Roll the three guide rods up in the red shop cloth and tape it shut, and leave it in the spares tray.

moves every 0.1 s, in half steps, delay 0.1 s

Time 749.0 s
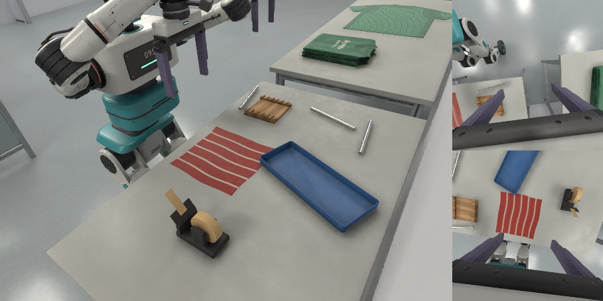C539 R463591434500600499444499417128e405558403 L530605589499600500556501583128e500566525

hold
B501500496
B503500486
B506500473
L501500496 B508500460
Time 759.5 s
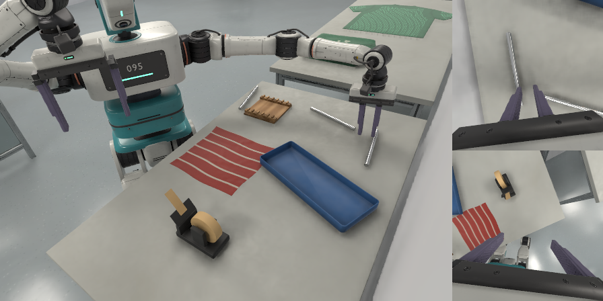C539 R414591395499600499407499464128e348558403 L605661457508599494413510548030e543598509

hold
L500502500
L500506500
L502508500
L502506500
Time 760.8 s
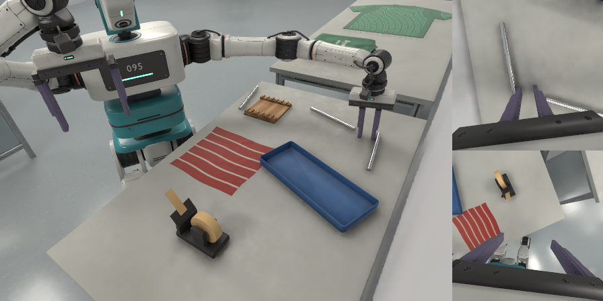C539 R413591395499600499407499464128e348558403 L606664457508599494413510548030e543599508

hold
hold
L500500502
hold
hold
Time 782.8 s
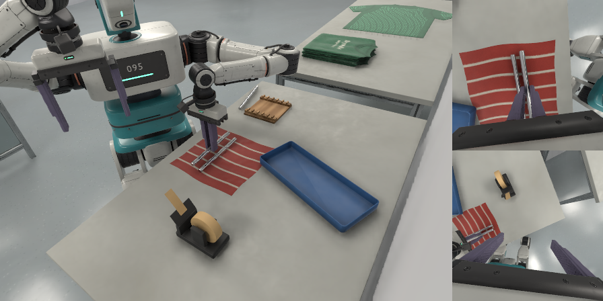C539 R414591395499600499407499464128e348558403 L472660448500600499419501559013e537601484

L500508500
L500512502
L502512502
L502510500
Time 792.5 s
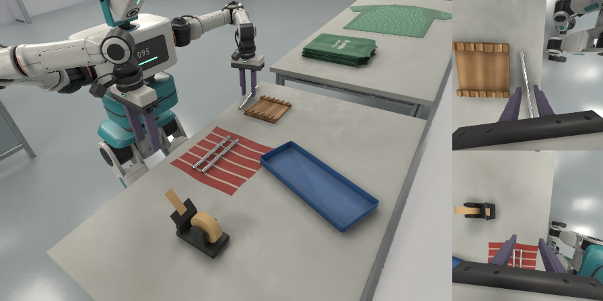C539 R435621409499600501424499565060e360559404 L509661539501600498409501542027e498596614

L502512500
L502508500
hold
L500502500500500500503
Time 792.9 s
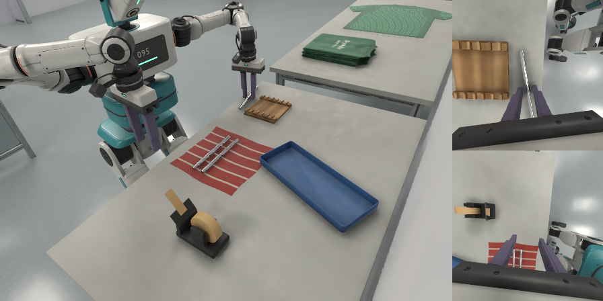C539 R435621409499600501424499565060e360559404 L509664539501600498410501543027e498596614

L500500500500500500487
hold
hold
hold
L500500498500500500486
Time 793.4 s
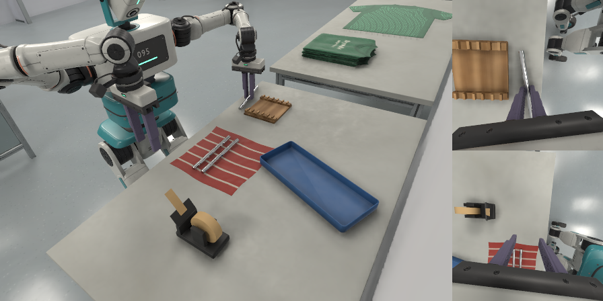C539 R435621409499600501424499565060e360559404 L509664540501600498410501543014e498596614

hold
L500500500
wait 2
R500500500500504500500 L500496500
R500502500500510500500 L500490500
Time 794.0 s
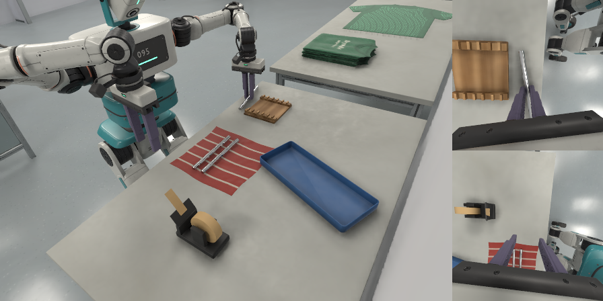C539 R435621409499600501424499565060e360559404 L509664539501600498410501543013e498596613

R500504500500518500500 L500484500
R498506500500524500500 L500482500
R498506500498532500500 L498478498
R500508500498536500500 L498472498
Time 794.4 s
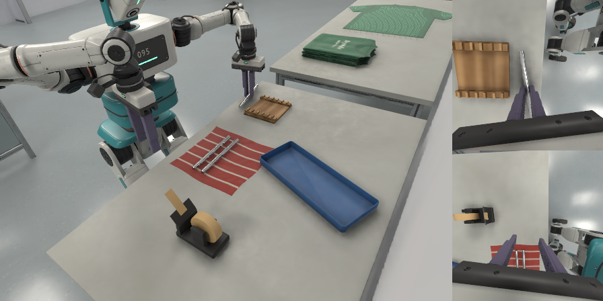C539 R435621409499600501433499574060e360559404 L509662539501600498410501543013e498596613

R500508500500538500500e499492504 L498470498
R500508500500538500500 L498472496
R500508500500538500500 L495474493
R500508498500538498500 L494476489
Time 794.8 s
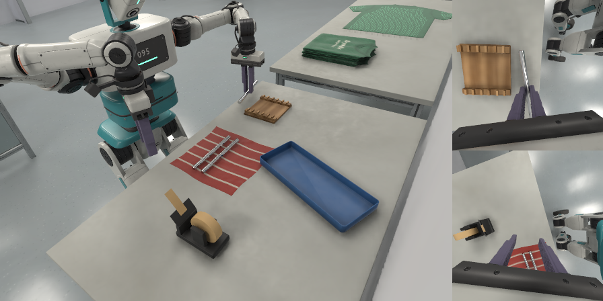C539 R435623409499600501456499590060e360558405 L508656539501600498410501543013e499596613

R500508498500538498500 L491478481500502500500
R500508498500538500500 L486480474
R500510500500538500500e501492506 L481486464500502500500
R500510500500538500500 L478490456500504500500e532502453
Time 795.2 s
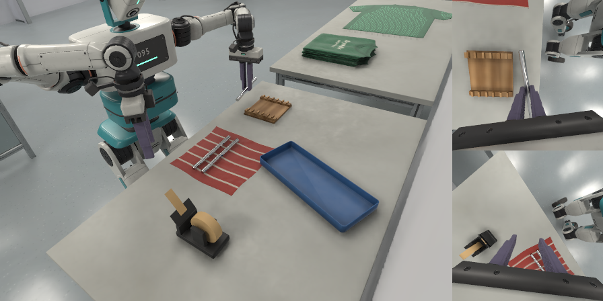C539 R435625409500600501484499599060e359557405 L506651535501600498410501543013e502596609

R500508500500538500500 L475492451500504500500
R500508498500538500500 L473496447500504500500
R500510498500536500500 L473498447
R500508500500536500500 L473494445498504500500e528502438
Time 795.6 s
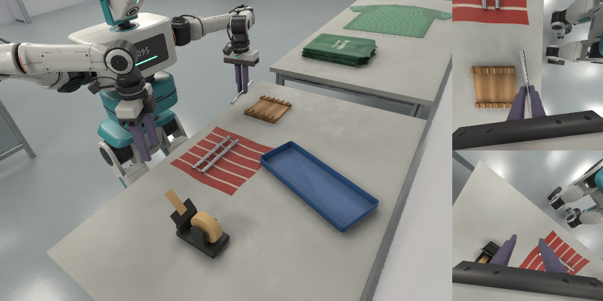C539 R436627408500600501513499599060e360555406 L501650525501600499411501546013e510597597

R500508500500538500500 L473494445498504500500
R500508500500538498500 L473496445500504500500
R498508500500538498500 L470498443500504500500
R498508500500538500503 L470496443498504500500
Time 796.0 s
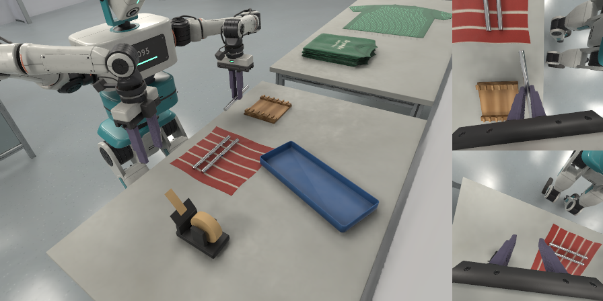C539 R436629408500600501541499591060e360555406 L495649513501600499412501548013e516598582

R498508500500538500500 L469494446498504500500
R500508502500538500497e500504500 L469494446e509494432
R498508502500538500500e499516492 L471494445500504500500
R498508500500538500494 L471494445
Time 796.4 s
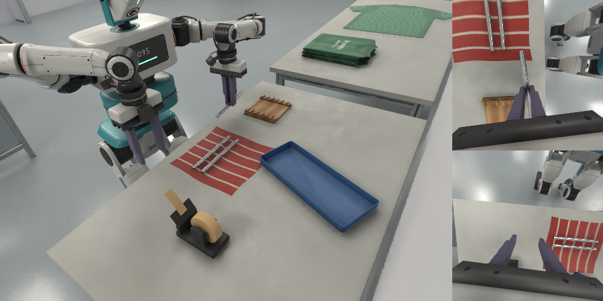C539 R435631408501600500566499576060e360555407 L489649500501600499414501550013e519598567

R500508500500538500500 L473496445498504500500e500480437
R498508502500538500497 L473500445498504500500e497474446
R499508504500538500500 L473502445498504500500
R501508504500536500500e500504500 L473504445
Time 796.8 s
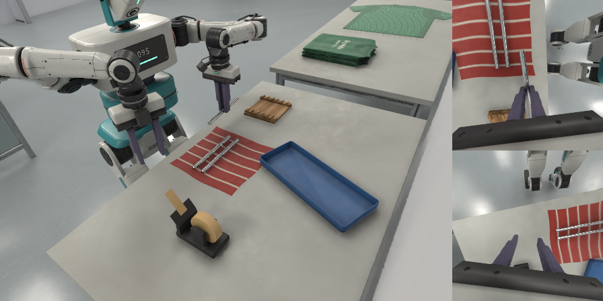C539 R435632408501600500585499553052e360555406 L483648488501600499415501553013e518595552

R501510504500536500500e499516492 L475504445500504500500
R498510502500538500496 L475506445
R498508502500538500500 L475508445498504500500
R500508502500538500497 L475510445
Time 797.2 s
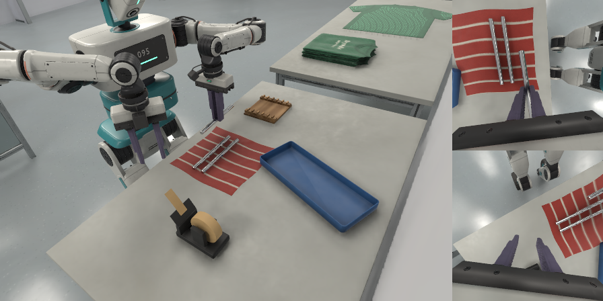C539 R435634408501600500596499527048e360557405 L477649476501600499417501555013e516595539

R501506504500538498500 L472508443498504500500
R499508504500538500500e498508496 L472510443
R498508502500538500500 L473510449
R498508502500538500496 L478512452498502500500
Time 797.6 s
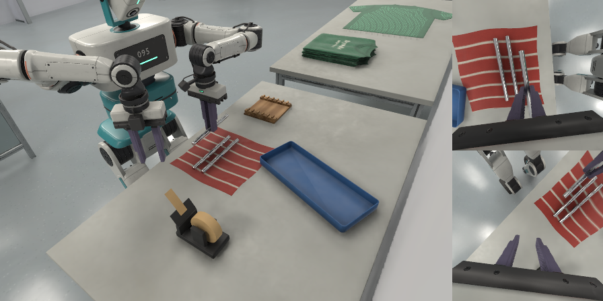C539 R434636409501600500600499495045e360558405 L470652463500600499418501557013e509596524

R499508504500538500500 L483512460498504500500
R499510504500538500497e499514492 L486514470
R500510502500538500500 L489516479
R500510502500536500500 L492518487
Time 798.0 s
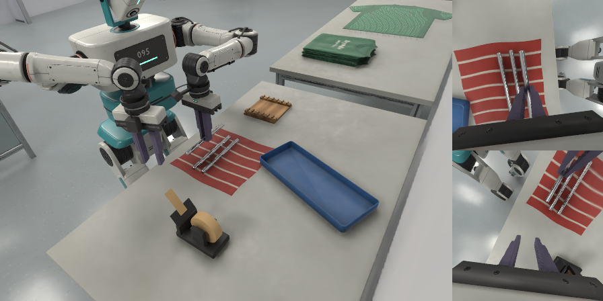C539 R434638409501600499595499470038e360558405 L467655455500600498419501559013e506597518

R501506504500532500500 L497516492
R499506504500528500500 L499514496
R498504502500520500500 L500510498
R500504502500514500503 L498506498
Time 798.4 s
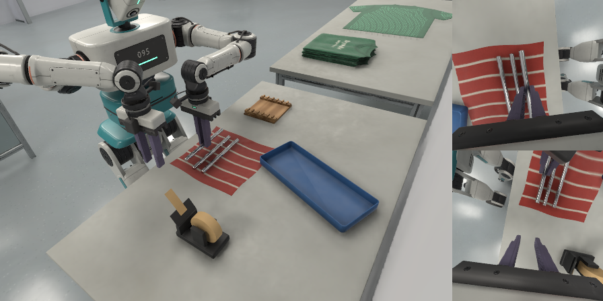C539 R434640410501600499585499447038e360558404 L466659453500600498419501559013e505599517

hold
L500500500
R498500500500500500497
hold
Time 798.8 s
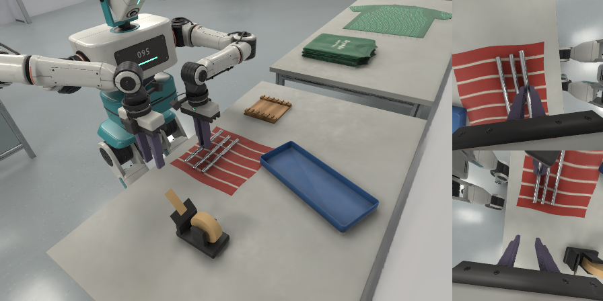C539 R434640410501600499581499442041e361558405 L466660453500600498419501559013e505599517

hold
hold
hold
hold
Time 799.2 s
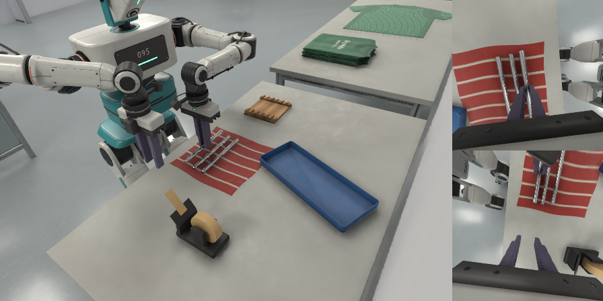C539 R433640410501600499581499442036e360558405 L466660453500600498419501559013e505599517

hold
L500502500
L500506500
L500510502
L500510502
L500510502
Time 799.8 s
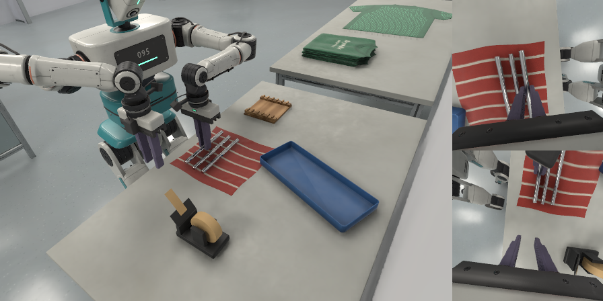C539 R433640410501600499581499442036e360558405 L466661453500600498419501559013e505600517

L500508502
L498506502
L498504500
hold
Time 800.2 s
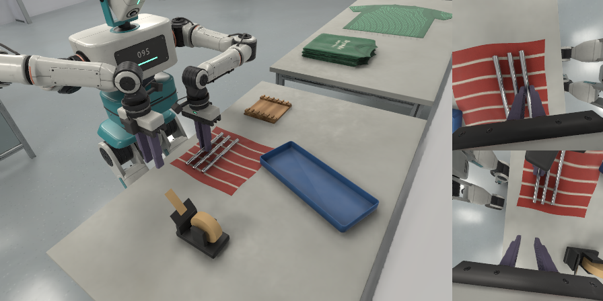C539 R433640410501600499581499442036e360558405 L466664453500600498419501559013e505601517

L500502500500500500515
L500502500500500500504
hold
hold
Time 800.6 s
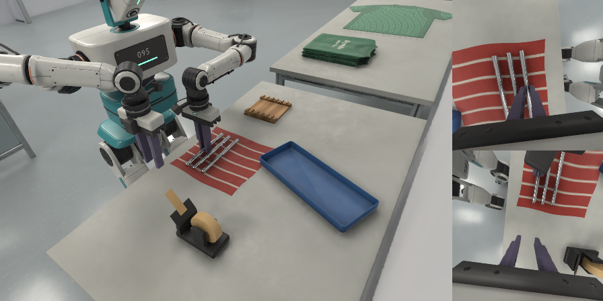C539 R433640410501600499581499442036e360558405 L466664453500600498419501559024e505601517

hold
hold
hold
hold
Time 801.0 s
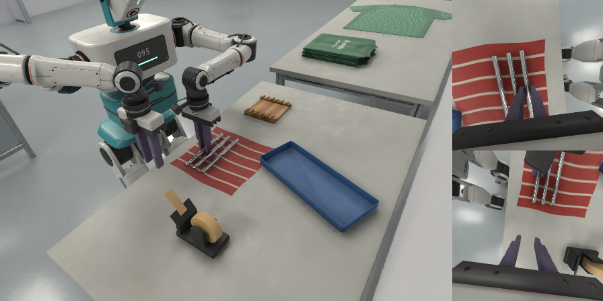C539 R433640410501600499581499442036e360558405 L466664453500600498419501559017e505601517

hold
hold
L500496502
L500492500
L500486500
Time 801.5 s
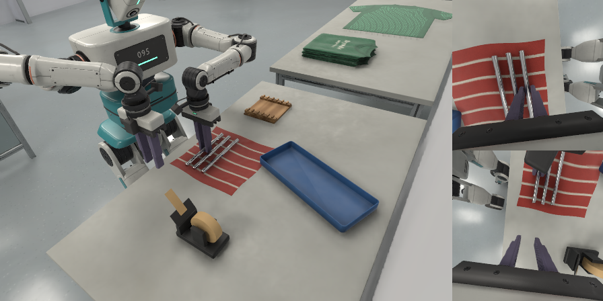C539 R433640410501600499581499442036e360558405 L466664454500600498419501559017e505601517

L500484500
L500484500
L500484500502500500509
L504486498
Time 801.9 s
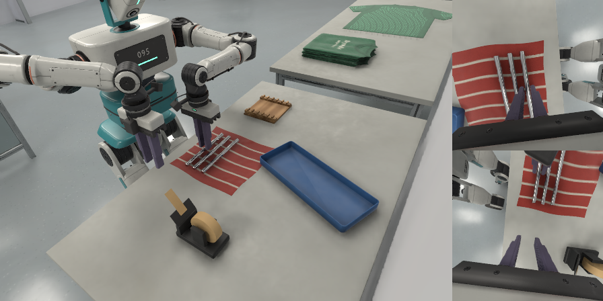C539 R433640410501600499581499442036e360558405 L466661454500600498419501559017e505600517

L507490495500500500527
L509496493
L513498490500500500539
L513498488
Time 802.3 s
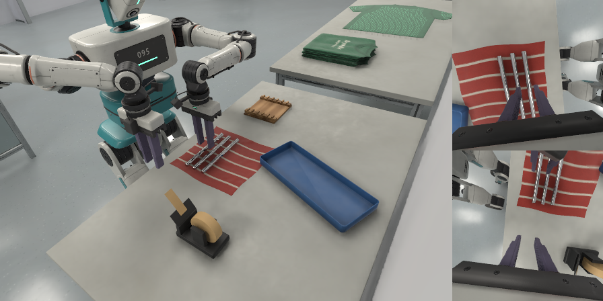C539 R433640410501600499581499442036e360558405 L468659452500600499419501559055e505598517

L513498488500500500518
L513498490
L513498490500500500516
L511498491
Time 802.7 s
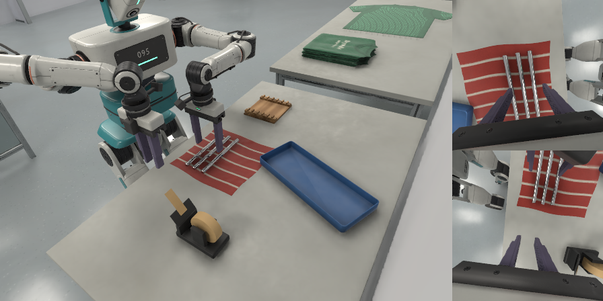C539 R433640410501600499581499442036e360558405 L470658450500600499419501559081e505598516

L509500491500500500507
L507500493
L507502495
hold
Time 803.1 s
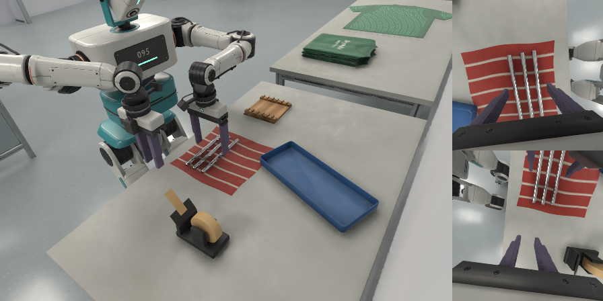C539 R433640410501600499581499442036e360558405 L472658448500600499419500559104e504598515

L502504500
hold
L500504500
L500502500
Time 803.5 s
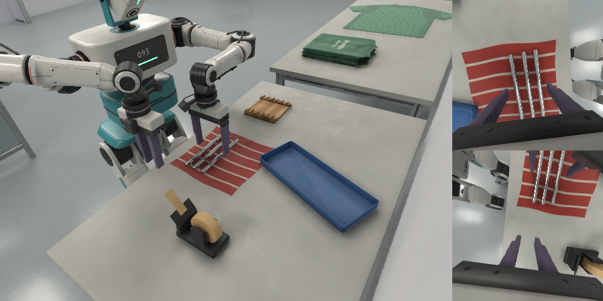C539 R433640410501600499581499442036e360558405 L473659448500600499419501559104e504598515

hold
hold
L500502500500500500503
L500508500500500500494
L500512500
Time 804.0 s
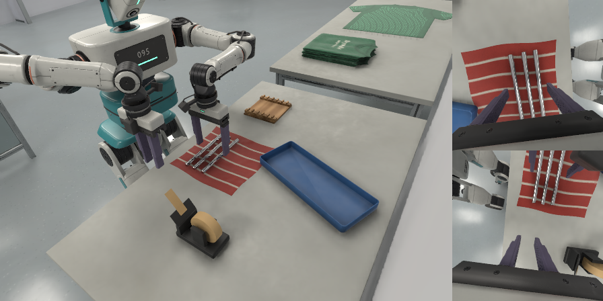C539 R433640410501600499581499442036e360558405 L473659448500600499419501559104e504598515

L500514502500502498490
L500516502
L500518500500500500500
L500514500
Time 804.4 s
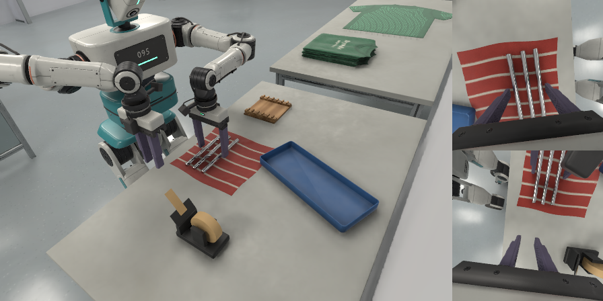C539 R433640410501600499581499442036e360558405 L473663448501600499419501559094e504600516

L500508500
hold
L500500500500500500503
L500500500500500500492
hold
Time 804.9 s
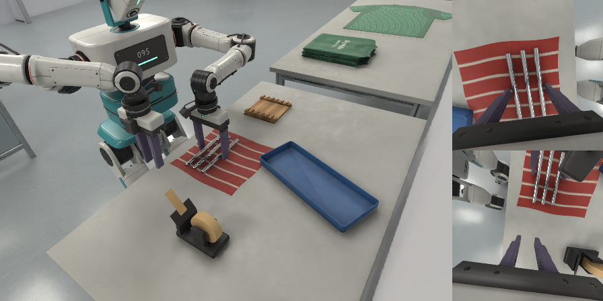C539 R433640410501600499581499442036e360558405 L473664448501600499419501559094e504601516

hold
hold
hold
hold
